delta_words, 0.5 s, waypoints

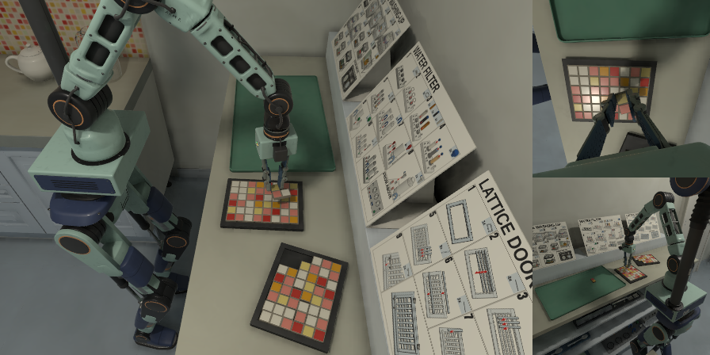R 29 752 693, 0 100 0, 97 0 24, 24. Base. Camera 835, 1 73 69, 100 -1 0

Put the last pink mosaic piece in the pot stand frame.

R right 28 down 14 near 141 tipnear 1 cw 26 close 6 B500500500
